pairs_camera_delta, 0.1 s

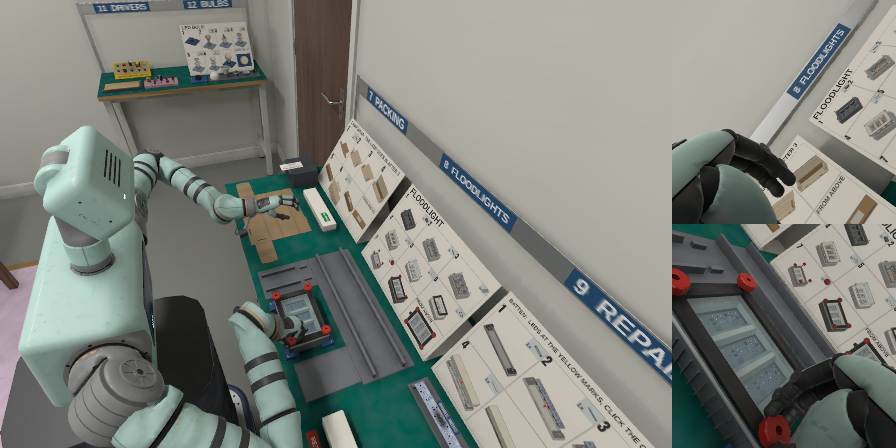R -118 299 951, -5 74 68, 82 -35 44, 14, tips 4 27 102, 21 50 103, 4 56 105. L -139 -37 1158, 68 31 66, -68 60 43, 37, tips 13 -14 105, 18 -63 105, 3 -64 105. Base. Camera 920, 4 -74 -67

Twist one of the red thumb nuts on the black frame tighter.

R: position x=+2 y=-1 z=+0 rotation rx=-0.7 ry=+3.1 rz=+2.0 grip=-13 thumb thumb_x=+15 thumb_y=+34 thumb_z=-18 index index_x=-5 index_y=-16 index_z=-8 middle middle_x=+0 middle_y=-14 middle_z=-6 | L: position x=+0 y=+0 z=+1 grip=-1 index index_x=+0 index_y=+1 index_z=+0 middle middle_x=+0 middle_y=-1 middle_z=+0 | base forward=+0 left=+0 turn_left=+0.0
